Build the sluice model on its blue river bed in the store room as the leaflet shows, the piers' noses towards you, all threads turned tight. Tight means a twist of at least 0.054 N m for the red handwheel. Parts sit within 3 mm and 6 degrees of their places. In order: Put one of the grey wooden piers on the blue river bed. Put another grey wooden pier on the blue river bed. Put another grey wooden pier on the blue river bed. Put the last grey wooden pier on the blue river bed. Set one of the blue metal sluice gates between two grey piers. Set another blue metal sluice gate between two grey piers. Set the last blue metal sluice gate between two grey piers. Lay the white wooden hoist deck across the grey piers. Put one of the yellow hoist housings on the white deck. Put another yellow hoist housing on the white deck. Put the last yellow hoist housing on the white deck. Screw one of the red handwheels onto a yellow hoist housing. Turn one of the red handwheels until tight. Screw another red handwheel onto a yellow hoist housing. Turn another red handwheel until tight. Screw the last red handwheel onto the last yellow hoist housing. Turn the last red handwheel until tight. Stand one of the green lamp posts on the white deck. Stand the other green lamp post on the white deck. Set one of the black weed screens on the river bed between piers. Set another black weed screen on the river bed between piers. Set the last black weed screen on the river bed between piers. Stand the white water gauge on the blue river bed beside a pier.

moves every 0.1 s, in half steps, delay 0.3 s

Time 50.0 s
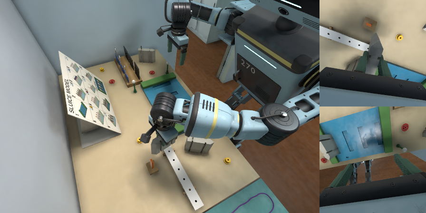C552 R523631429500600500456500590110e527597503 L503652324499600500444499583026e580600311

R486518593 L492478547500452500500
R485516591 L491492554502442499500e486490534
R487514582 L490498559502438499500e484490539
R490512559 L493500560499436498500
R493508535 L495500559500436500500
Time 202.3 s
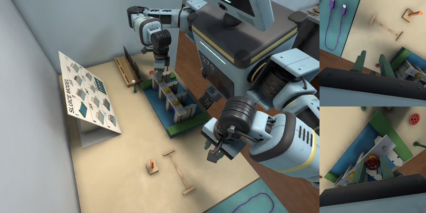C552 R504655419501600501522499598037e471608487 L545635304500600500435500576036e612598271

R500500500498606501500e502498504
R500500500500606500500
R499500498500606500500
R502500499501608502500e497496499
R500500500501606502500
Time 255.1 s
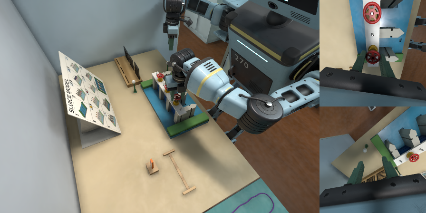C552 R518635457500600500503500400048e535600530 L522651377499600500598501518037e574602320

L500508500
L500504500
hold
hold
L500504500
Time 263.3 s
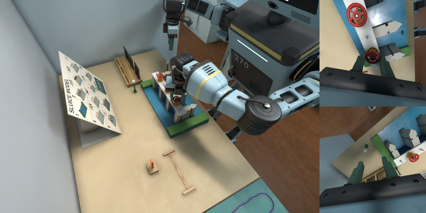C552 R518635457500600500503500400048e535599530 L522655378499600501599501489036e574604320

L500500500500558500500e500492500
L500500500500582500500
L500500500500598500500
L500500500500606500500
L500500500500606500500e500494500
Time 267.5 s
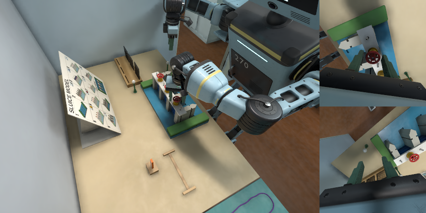C552 R518635457500600500503500400048e535600530 L522655378499600500400499503048e574603320

L500500500500394500500
L500498500500394500500
L500500500500394500500e500500500
L500500500500394500500
L500500500500394500500
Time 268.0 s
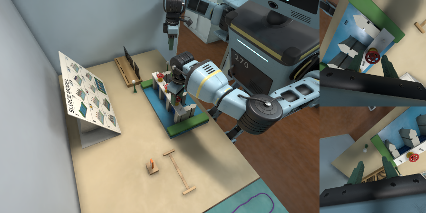C552 R518635457500600500503500400048e535599530 L522655378499600500444500417048e574602320

L500500500500396500500e503500497
L500500500500396500500
L500500500500394500500
L500500500501394502500e501500497
L500500500501398502500
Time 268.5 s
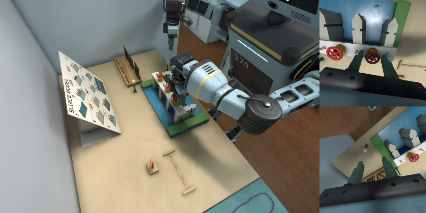C552 R518635457500600500503500400048e535599530 L522655378500600500540500409048e574603321

L500500500500410500500
L500500500502430499497
L500500500500460500500
L500502500500486500497
hold
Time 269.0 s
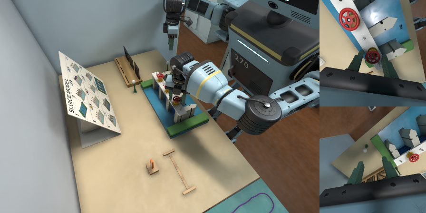C552 R518635457500600500503500400048e535599530 L522655378499600500597501477048e574603320

L500500500500502500497
hold
L500500500500500500497
hold
L500500500500504500497e500492500
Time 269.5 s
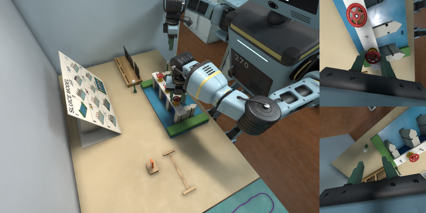C552 R518635457500600500503500400048e535599530 L522655378499600500599501489039e574604320

L500500500500530500500e500492500
L500500500500558500500
L500500500500582500500
L500500500500598500500
L500500500500604500500e500494500
L500500500500606500500
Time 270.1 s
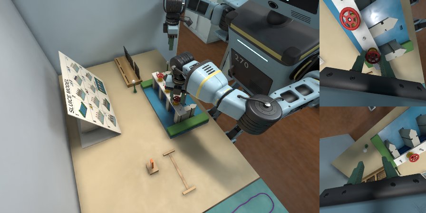C552 R518635457500600500503500400048e535599530 L522655378499600500594501467037e574603320

L500500500500606500500
L500500500500606500500
L500500500500606500500e498494501
L500500500500606500500
L500500500500604500500
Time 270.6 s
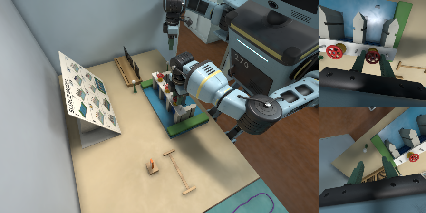C552 R518635457500600500503500400048e535599530 L522655378499600501525501403037e575603320

L500500500500604500500e500498500
L500500500500606500500
L500500500500606500500
L500500500500606500500e500496500
L500500500500604500500
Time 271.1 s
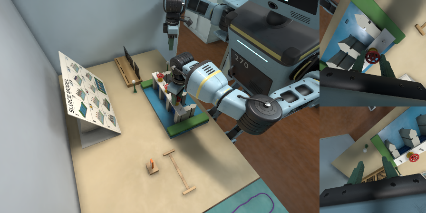C552 R518635457500600500503500400048e535600530 L522655378500600501431500427037e574603320

L500500500500604500500
L500500500500606500500e502498499
L500500500500606500500
L500500500500606500500
L500502500500606500500e501498497
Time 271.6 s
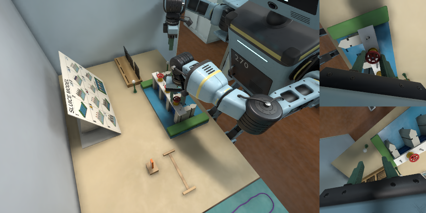C552 R518635457500600500503500400048e535600530 L522655378500600501402500519037e574603320

L500500500500604500500
L500500500500590500500
L500500500500572500500
L500500500500540500500
L500500500500514500511
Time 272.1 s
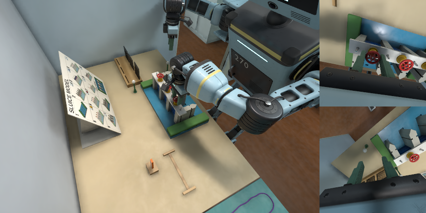C552 R518635457500600500503500400048e535600530 L522655378500600500464500593037e574602320

hold
hold
hold
hold
hold
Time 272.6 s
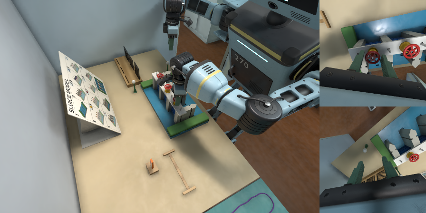C552 R518635457500600500503500400048e535600530 L522655378500600500498500600048e574603320

L500500500500470500500e503494497
L500500500500438500500
L500500500500416500500
L500500500500402500500
L500500500500396500500e500496500
L500500500500394500500
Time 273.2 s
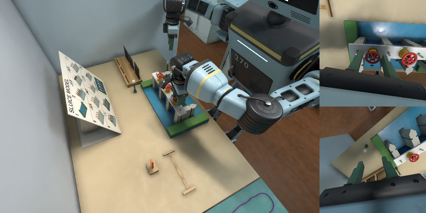C552 R518635457500600500503500400048e535599530 L522655378500600500467500594048e574602320

L500500500500394500500
L500500500500394500500
L500500500500394500500e500496500
L500500500500394500500
L500500500500394500500
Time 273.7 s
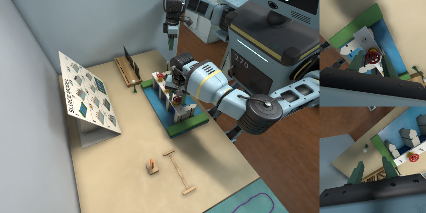C552 R518635457500600500503500400048e535599530 L522655378500600501403499523048e574603320

L500500500500394500500
L500500500500396500500e500498500
L500500500500394500500
L500500500500394500500
L500500500500396500500e500500500
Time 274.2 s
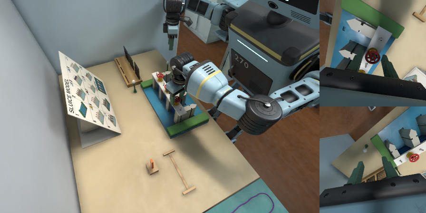C552 R518635457500600500503500400048e535599530 L522655378499600500429500430048e575603320

L500500500500394500500
L500500500500394500500
L500500500500394500500e500500500
L500500500500394500500
L500500500500396500500
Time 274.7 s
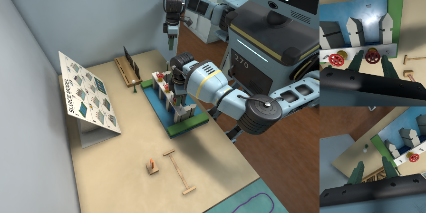C552 R518635457500600500503500400048e535599530 L522655378499600500522500402048e574603320

L500500500501398502500e501500497
L500500500501410502500
L500500500502430499497
L500500500502460499500
L502500499500488500497
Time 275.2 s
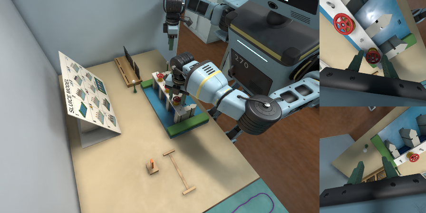C552 R518635457500600500503500400048e535599530 L522655378499600500593501464048e574603320

hold
L500500500500500500497
hold
L500502500500500500497
hold
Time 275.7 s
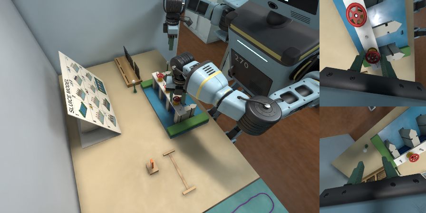C552 R518635457500600500503500400048e535599530 L522655378499600501599501489039e575604320

L500500500500506500500
L500500500500530500500
L500500500500558500500e497494503
L500500500500582500500
L500502500500598500500
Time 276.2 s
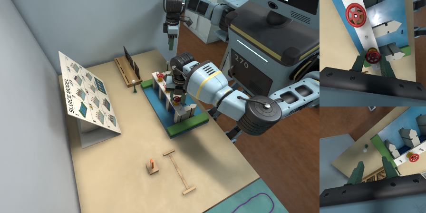C552 R518635457500600500503500400048e535600530 L522655378499600501599501484038e575604320

L500502500500604500500e500496500
L500502500500606500500
L500502500500604500500
L500500500500606500500
L500500500498606501500e500494500
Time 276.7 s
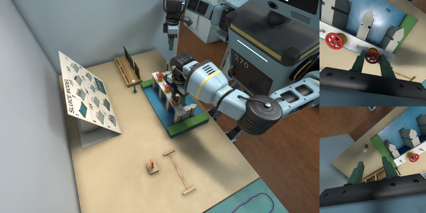C552 R518635457500600500503500400048e535599530 L522655378499600501553501415038e575603320

L500502500500606500500
L500502500500606500500
L500500500500606500500e500496500
L500500500500604500500
L500500500500606500500
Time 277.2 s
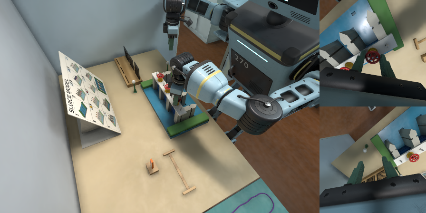C552 R518635457500600500503500400048e535600530 L522655378500600501456501410038e574603320

L500500500500606500500e500498500
L500500500500604500500
L500500500500606500500
L500500500500606500500e502496499
L500500500501606502500
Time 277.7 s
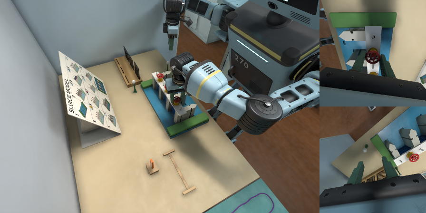C552 R518635457500600500503500400048e535600530 L522655378500600501401500489038e574602320

L500500500501604502500
L500502500500606500500e500498500
L500502500500604500500
L500502500500590500500
L502500499500572500500
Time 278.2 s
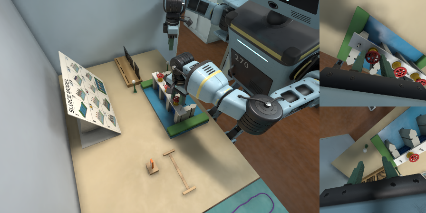C552 R518635457500600500503500400048e535599530 L522655378499600501438499578038e575603320

L500500500500542500497
L500500500500512500512
L500500500
hold
hold
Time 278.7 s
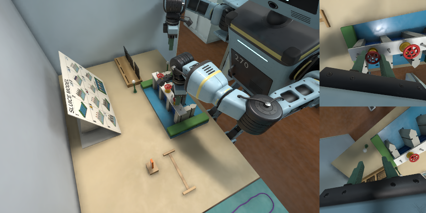C552 R518635457500600500503500400048e535599530 L522655378500600501497499600038e575603320

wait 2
R489502494 L500486500
R476504484500498500500 L502468499
R457510471500496500500 L506452493e505468491
R441514458500494500500 L514446483
R429520452500494500500e460504448 L533456464
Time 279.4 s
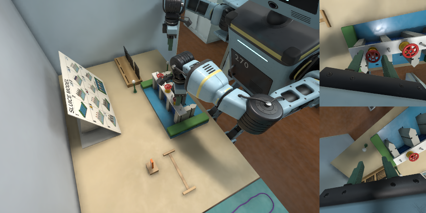C552 R517635457500600500503500400048e534599529 L522653378500600501497499600049e575602320

R423524448501494502500e461502445 L550474448
R422530446501494502500 L564486436
R423534448500492500503 L573490427
R424538450498492501500 L573490423
R424542450499494503497 L573492423e576496428
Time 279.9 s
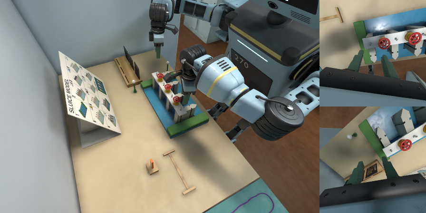C552 R499641445500600501509501400048e525601517 L531643369499600501497499600049e580595312

R427546451501494502500 L576492424499498498500e579494436
R430550454501494502500 L576492424e585498440
R436552458499494503500 L574494425e591502443
R442546462499496503500 L572490425
R458534472 L572490425
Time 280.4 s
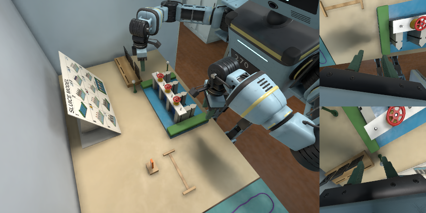C552 R478653431501600501515501401048e516605499 L551640347499600500496500600049e599595291

R473520483499498503503 L575492422
R488508492 L574492425
R497502499500498500497 L574492425501498497500
L571492428e610500488
L564492436
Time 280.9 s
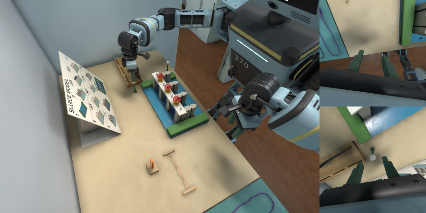C552 R466662424499600501518501402051e512609485 L571638326499600500496500600049e627597277

L547494452
L529496470
L512498486
R498502501500500500503
L500500500
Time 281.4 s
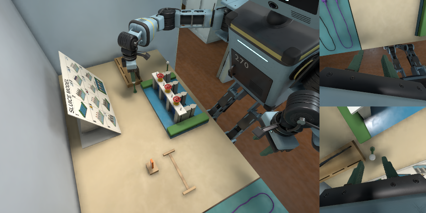C552 R466662424500600501519501402048e512609485 L588636309500600501495499600049e654598275

R500500500500500500497
hold
hold
hold
R500512500
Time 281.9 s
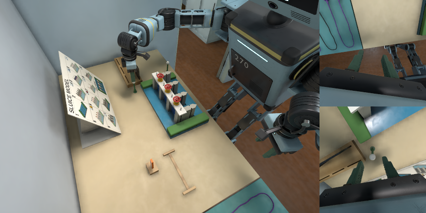C552 R466662424500600501519501402048e512609485 L589635308500600500495500600049e656598275

R500524500
R501540502
R501546502500502500503
R500540500
R500526500500500500495
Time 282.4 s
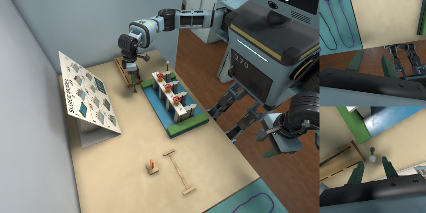C552 R466666424500600501519501402048e512610485 L589635308500600500495500600049e656598275

R500512500
R500504500
hold
R500500500500500500460
R500500500500500500460
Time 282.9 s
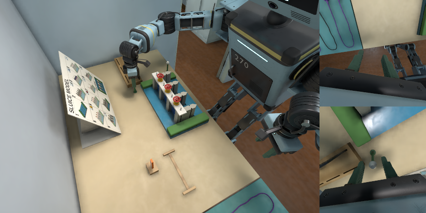C552 R466673424500600501518501402046e513614484 L589635308500600500495500600049e656598275

R500500500500500500468
hold
hold
hold
hold
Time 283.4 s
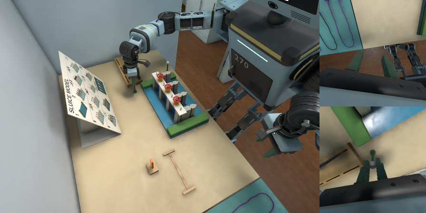C552 R466673424500600501518501402017e513614484 L589635308500600500495500600049e656598275

hold
R500486500
R500468500
R500442500
R502418499
R502404499
R503400501
R503398501
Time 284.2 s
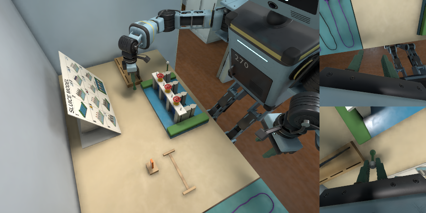C552 R466664424500600501518501402017e513611485 L589635308500600500495500600049e656598275

R507404501
R519424503
R537446506e504470520
R561470511e509470542
R583488516e513484555
